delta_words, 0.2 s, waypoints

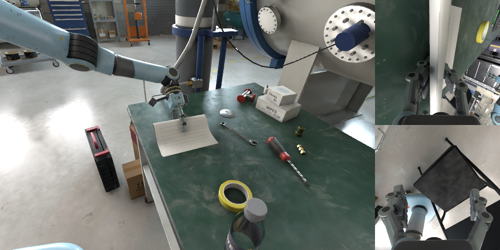R -122 394 -260, 0 100 0, -35 0 -94, 104. L -2 445 590, 27 65 -71, 23 -76 -60, 12. Camera 1222, 2 58 82, 100 -3 0

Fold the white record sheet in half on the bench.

R left 1 up 1 tipaway 0 L left 3 up 3 away 6 tipaway 9 tipleft 3 open 7
